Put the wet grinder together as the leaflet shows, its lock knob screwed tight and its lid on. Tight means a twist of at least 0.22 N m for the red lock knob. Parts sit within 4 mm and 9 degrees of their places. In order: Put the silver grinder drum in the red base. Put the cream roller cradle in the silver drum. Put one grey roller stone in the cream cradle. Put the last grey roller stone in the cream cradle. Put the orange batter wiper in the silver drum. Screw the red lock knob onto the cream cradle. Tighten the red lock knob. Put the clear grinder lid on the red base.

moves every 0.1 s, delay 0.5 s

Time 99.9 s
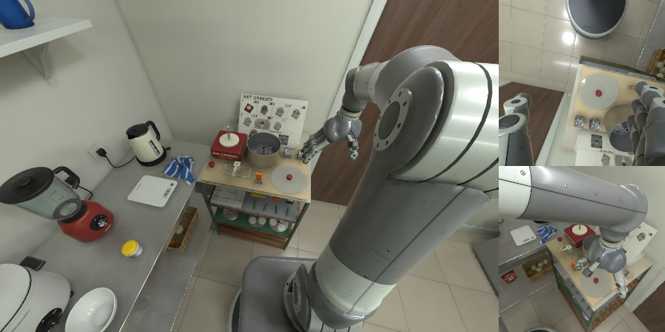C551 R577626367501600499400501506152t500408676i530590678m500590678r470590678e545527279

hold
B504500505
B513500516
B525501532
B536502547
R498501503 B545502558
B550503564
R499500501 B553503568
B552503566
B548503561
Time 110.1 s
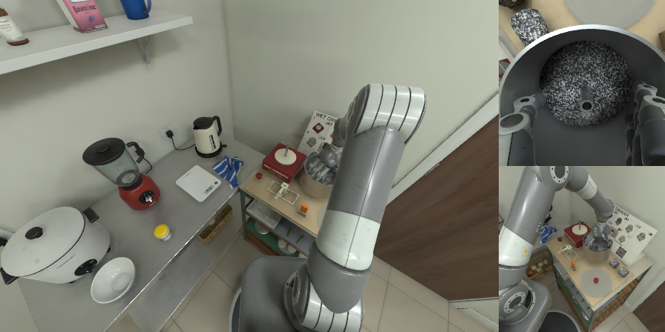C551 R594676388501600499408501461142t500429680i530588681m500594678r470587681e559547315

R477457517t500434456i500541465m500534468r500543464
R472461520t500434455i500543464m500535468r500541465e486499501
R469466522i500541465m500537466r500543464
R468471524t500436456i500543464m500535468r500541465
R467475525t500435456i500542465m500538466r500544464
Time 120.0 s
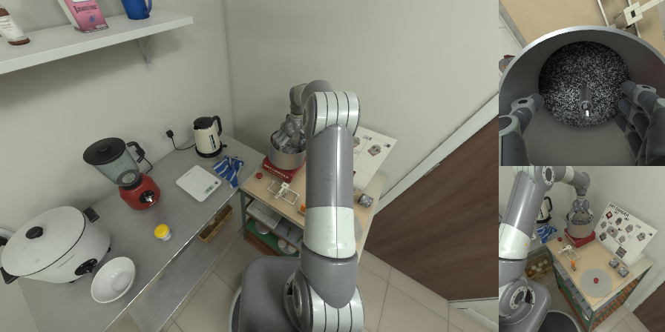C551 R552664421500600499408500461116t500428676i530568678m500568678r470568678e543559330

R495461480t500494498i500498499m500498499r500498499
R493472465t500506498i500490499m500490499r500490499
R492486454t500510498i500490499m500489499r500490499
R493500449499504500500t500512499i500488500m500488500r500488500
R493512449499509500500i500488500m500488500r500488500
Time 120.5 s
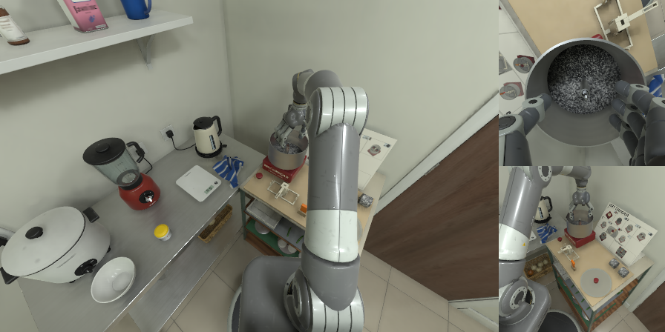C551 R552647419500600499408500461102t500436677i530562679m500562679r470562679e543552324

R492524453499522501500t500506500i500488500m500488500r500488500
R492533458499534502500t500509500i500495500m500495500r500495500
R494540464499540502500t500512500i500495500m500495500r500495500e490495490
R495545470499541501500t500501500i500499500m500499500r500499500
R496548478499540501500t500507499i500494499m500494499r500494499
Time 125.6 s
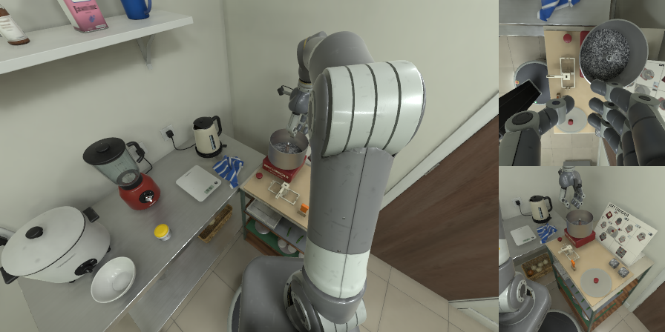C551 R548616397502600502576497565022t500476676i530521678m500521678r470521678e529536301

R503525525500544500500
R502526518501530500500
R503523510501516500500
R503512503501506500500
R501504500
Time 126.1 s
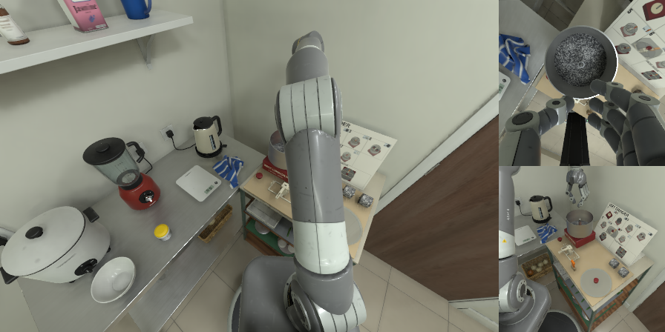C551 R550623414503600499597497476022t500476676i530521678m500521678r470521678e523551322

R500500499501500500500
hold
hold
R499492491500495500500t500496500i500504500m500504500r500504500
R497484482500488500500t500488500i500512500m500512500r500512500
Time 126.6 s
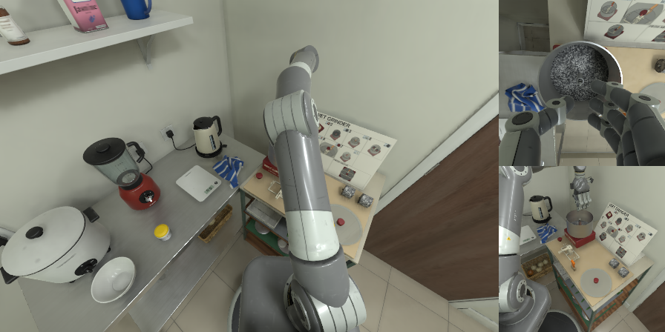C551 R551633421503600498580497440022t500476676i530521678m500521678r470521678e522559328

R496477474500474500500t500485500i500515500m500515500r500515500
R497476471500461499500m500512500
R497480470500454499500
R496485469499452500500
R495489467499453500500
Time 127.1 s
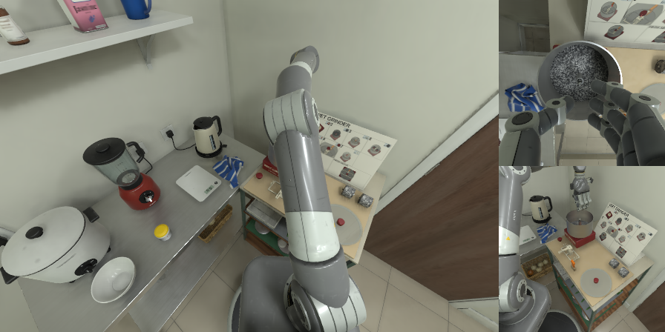C551 R550631418503600499583497444026t500474676i530523678m500523678r470523678e521554323

R495493467499453500500
R495500466499452500500
R496508467499452499500
R496516471499453499500
R496523475499453500500
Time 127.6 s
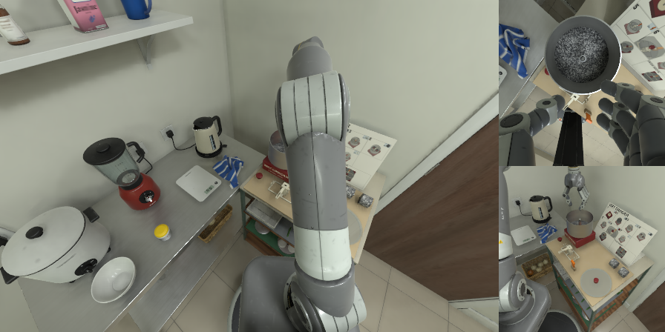C551 R548621402503600502598497519053t500461676i530537678m500537678r470537679e526537304

R497529480499453500500
R499531483499453500500
R500532487500453500500
R499532490500453501500
R499533492500452500500
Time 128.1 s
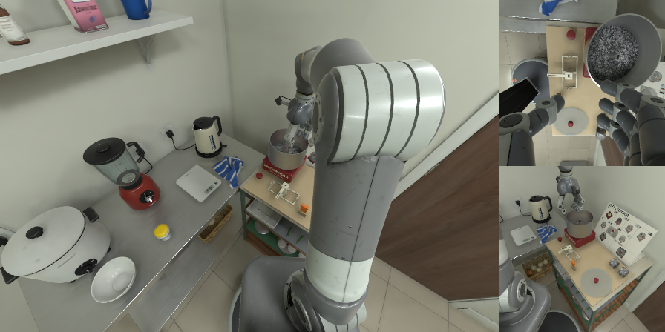C551 R546625385502600504545496589053t500461676i530537678m500537678r470537679e533529288

R500536493500454500500
R500542494500465500500e499507519
R500548496500478500500e497510524
R500550496500489500500e498512526
R500547496
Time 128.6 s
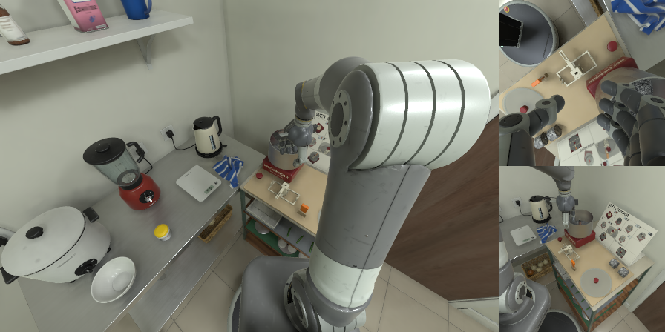C551 R545645377498600503448496586054t500461676i530537678m500537678r470537679e536529288

R501536497
R500525499
R500513499
hold
hold
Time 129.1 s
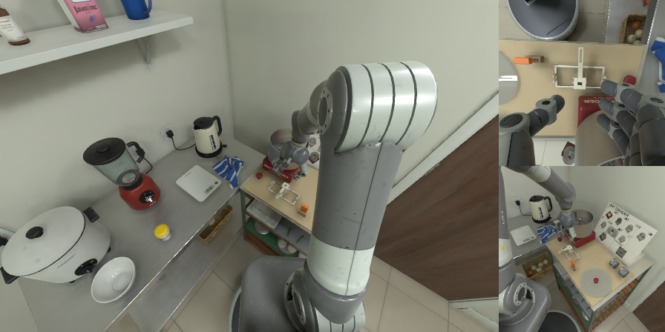C551 R545670374497600501420497560054t500461676i530537678m500537678r470537679e536535301

hold
R501510502t500501500i500499500m500499500
R502520503
R501524503
R500521502
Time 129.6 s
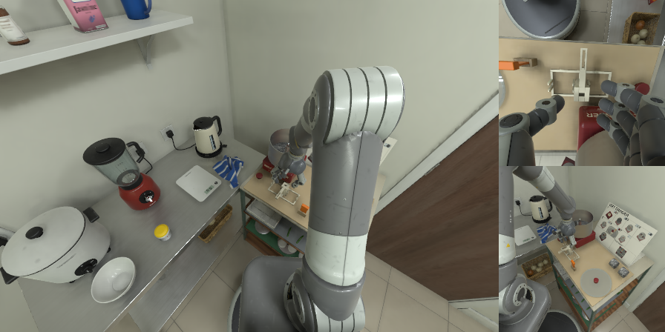C551 R545677374497600501420497560054t500461676i530537678m500537678r470537679e536537305

R500517500
R500514500
R500508500
hold
hold
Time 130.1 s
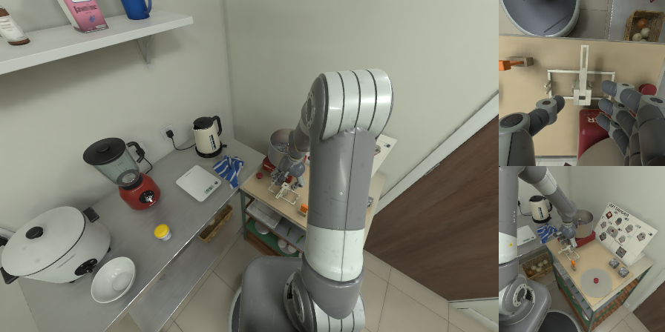C551 R546685375497600501420497560052t500461676i530536678m500537678r470537679e536542311

R500500499500499500500t500505500i500495500m500495500r500495500
R499500499t500513500i500487500m500488500r500487500
Rm500488500r500487500
R500499499t500504499i500498499m500498499r500498499
R500494500t500513496i500493498m500493498r500493498
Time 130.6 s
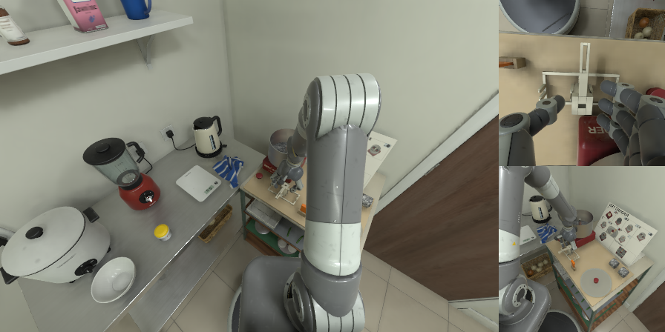C551 R546690375497600501420497560052t500461676i530536678m500537678r470537679e536543314

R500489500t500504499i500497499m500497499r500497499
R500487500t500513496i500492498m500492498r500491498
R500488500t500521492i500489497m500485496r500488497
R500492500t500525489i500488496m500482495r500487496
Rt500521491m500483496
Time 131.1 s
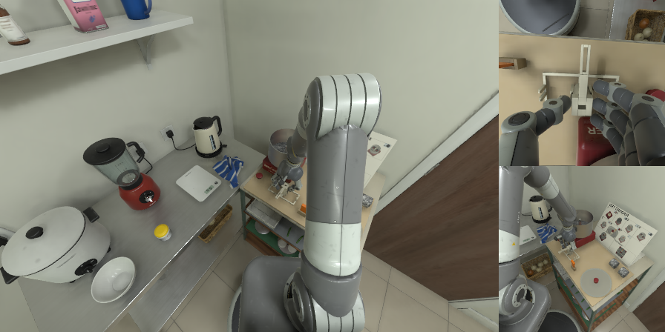C551 R545690375497600501420497559032t500472676i530526678m500527678r470527678e536543313

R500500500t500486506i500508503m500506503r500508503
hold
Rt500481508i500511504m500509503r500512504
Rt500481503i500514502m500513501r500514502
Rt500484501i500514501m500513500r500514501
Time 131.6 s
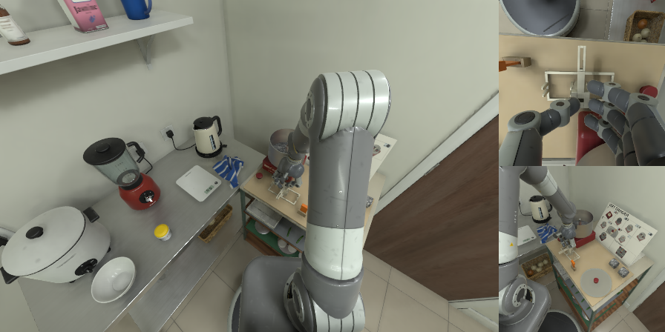C551 R545684375497600502420497559000t500494668i530512674m500514674r470512674e536540310

hold
Ri500505500
hold
R500501500m500501500
R501506500
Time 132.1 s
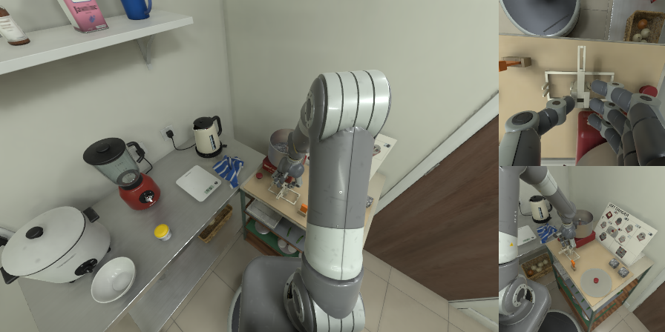C551 R545684375497600501420497559032t500472676i530527678m500527678r470527678e536540310

R501512499500499500500
R502515499500498500500
R502514499
R500508500
R500502500
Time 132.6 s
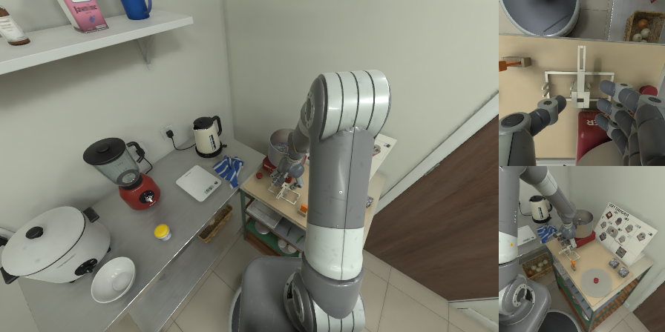C551 R545685375497600501420497559047t500463676i530534678m500534678r470534679e536541311

hold
hold
Rt500504500i500495499m500496500r500495499
Rt500512500i500487499m500488500r500487499
Rt500512500i500488500r500488500
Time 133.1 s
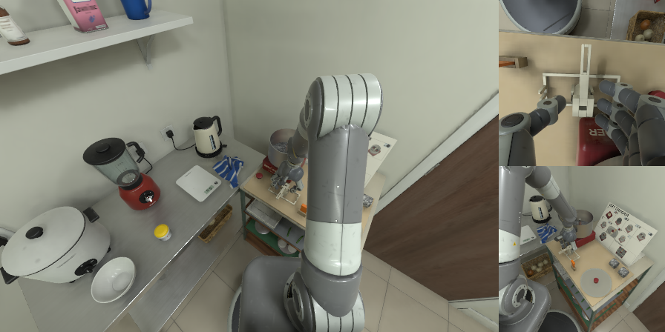C551 R546691375497600501419497558048t500463676i530534678m500534678r470534679e537544314

Rt500503499i500499500m500499500r500498500
Rt500510496i500497498m500496498r500496498
Rt500518493i500492497m500491497r500492497
Rt500525490i500487496m500486496r500488496
Rt500523490m500484495r500490497
R500500500500499500500t500523491i500490498m500478494r500491498
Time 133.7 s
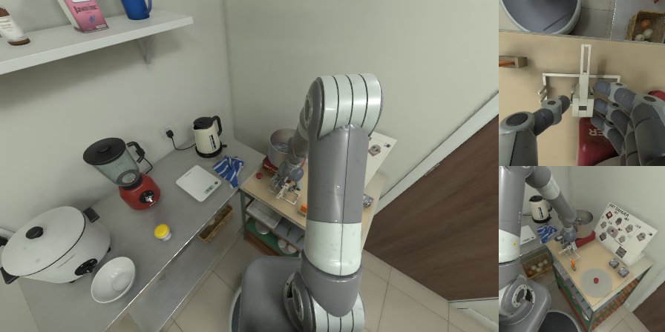C551 R546691375497600501419497558030t500473676i530524678m500526678r470524678e537543314

Rt500520492i500491498m500478494r500496499
R499501499500500500500t500518493i500492498m500479494r500499500
Rt500515494i500493498m500484496r500502501
R500500500t500512496i500495499m500485497r500504502
R500499501t500509497i500497499m500487497r500505502
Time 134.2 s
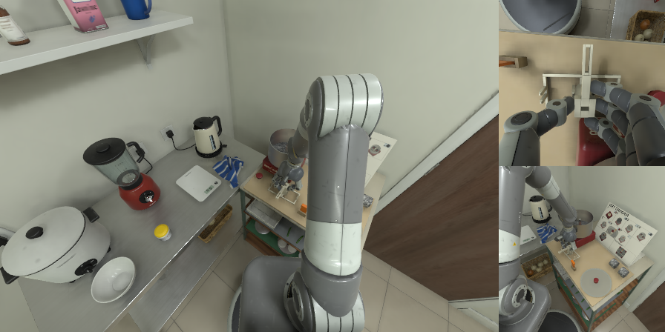C551 R546691375497600502418496558026t500479673i530519676m500528678r470512674e537543314

R500495500t500508497i500498499
R500489499t500507497m500489497r500504501
R500487499t500506498i500499500m500488497
R500488500m500487497
R500493501t500507498i500498499m500486496r500500501
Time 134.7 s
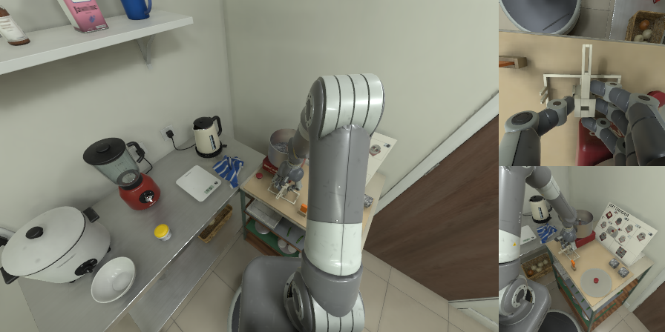C551 R546691375496600502418496558026t500478674i530518677m500528679r470513675e538543314

R500497501i500497499
hold
Ri500498500
R500497499t500506498i500499500m500489497
R500487497m500490498r500501500
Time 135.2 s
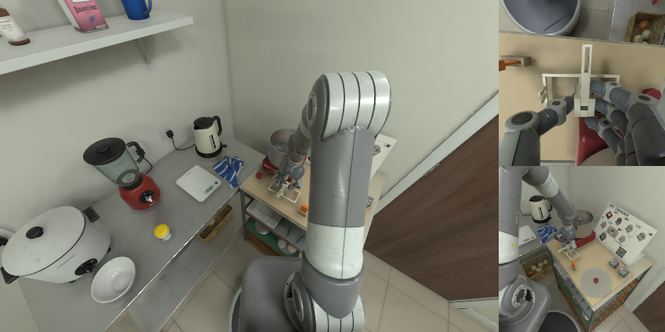C551 R546686375497600502418496558027t500477675i530519677m500528679r470517676e537541311

R500475495t500505499e496488481
R499461493i500499500m500489497
R498451492t500504499i500500499r500501500
R500449493i500501500m500492498r500501500
R501449494t500504499
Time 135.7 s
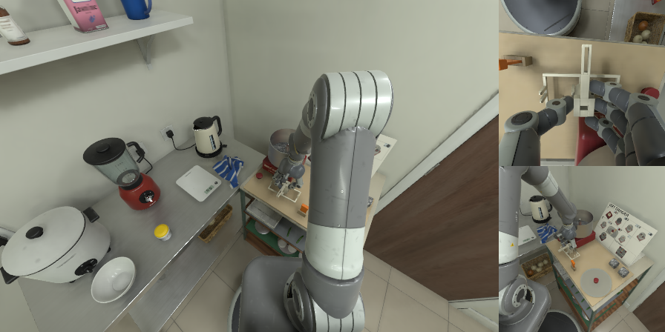C551 R546684374497600501418497558027t500477675i530518677m500527679r470517677e537539308

R501448498m500491498
R500447501499501500500m500491497r500501500
R501448504499508500500
R501451508499518500500
R501458512499531500500
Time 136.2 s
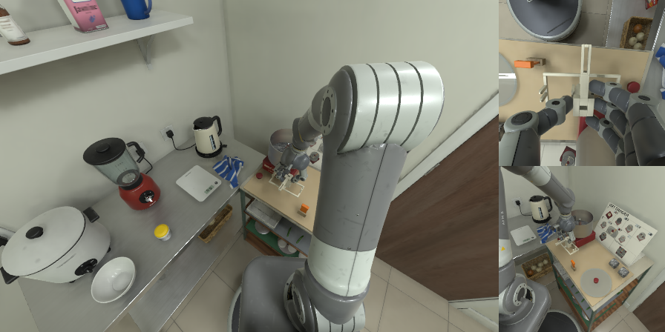C551 R546661371497600502418496558028t500476676i530519677m500527679r470518677e537530290

R501464515499543500500
R501470518500548500500
R501474521500549500500t500505498r500499500
R501479524500549500500
R502484528500549500500
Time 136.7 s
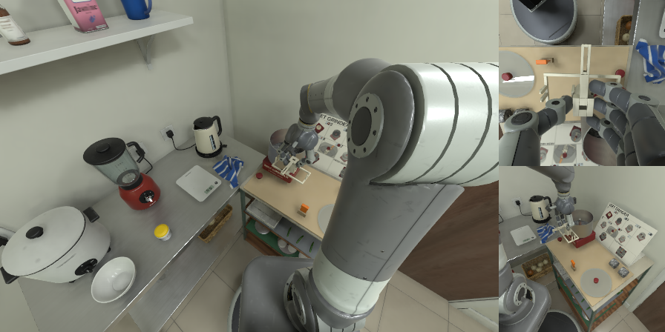C551 R546633373497600503431496572028t500475676i530519677m500526679r470519677e538527279

R503488531500548500500t500506498i500499500m500491497
R503492532500549500500e486513531
R503498533501549500500t500507498e484517534
R503502534501548499500
R503506534500548499500
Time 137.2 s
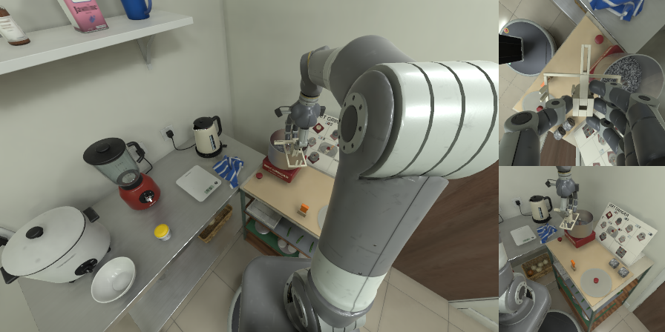C551 R547619384500600504516496599028t500475676i530519677m500526679r470518677e536529287

R503510533501549500500
R503514531501548500500
R503516529500548499500t500505498
R503521527500547499500
R502526525501543500500
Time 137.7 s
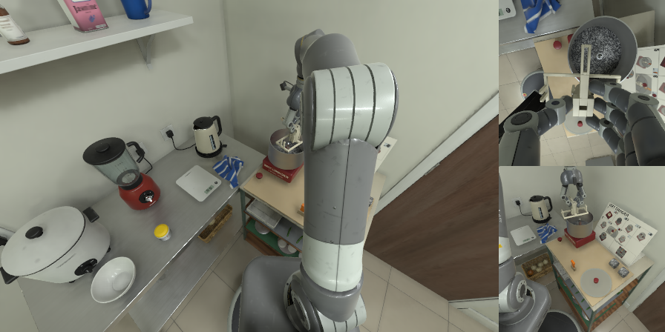C551 R548616402504600502589496546027t500476676i530518677m500526679r470518677e528539307

R502526516501530500500
R501522508501516500500
R501512503501506500500t500507498m500490498r500499500
R500504500i500499500
hold
